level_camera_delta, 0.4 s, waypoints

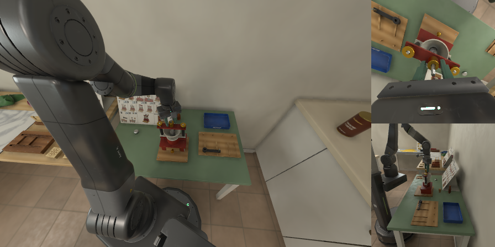R -81 524 439, 0 100 -1, -90 0 -44, 36. Base. Head -61 50. Camera 776, 0 77 64, 100 0 0

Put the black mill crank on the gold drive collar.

R505472494500497500507 B500500500
